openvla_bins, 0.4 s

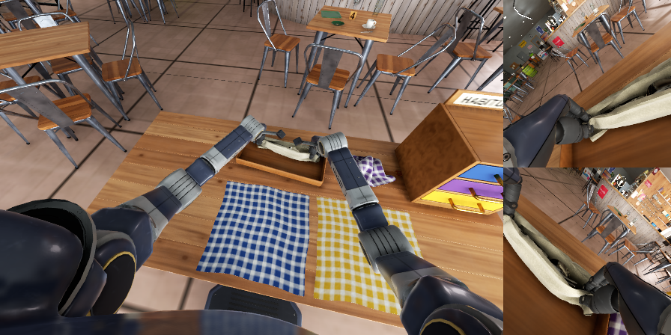R 260 -53 811, 1 55 84, 20 -82 53, 0, tips 16 41 125, 22 52 126, 4 49 126, -13 46 122, -28 49 110. L 40 -116 857, 1 52 85, -21 84 -51, 0, tips 16 -48 124, 23 -60 128, 4 -41 122, -12 -47 122, -27 -49 110. Base. Head 12 54. Camera 661, 0 -58 -81

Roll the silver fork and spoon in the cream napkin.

131 116 136 130 128 128 1 128 128 128 128 128 128 128 128 128 128 128 128 128 128 128 128 126 129 128 128 128 0 128 126 127 127 129 127 128 128 128 128 128 128 128 128 128 128 128 128 128 128
